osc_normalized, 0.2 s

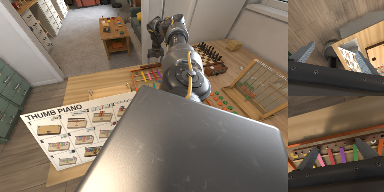R 314 -816 842, 1 1 -100, -77 -64 -1, 99. L 624 108 1169, 0 0 -100, 0 -100 0, 110. Head -66 52. Camera 81 -69 1391, 25 -56 -79, -91 -41 0

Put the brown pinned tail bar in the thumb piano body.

[-0.003, 0.000, 0.007, 0.000, 0.000, 0.000, -0.62, 0.000, 0.000, 0.000, 0.000, 0.000, 0.000, -1.00, 0.000, 0.000]
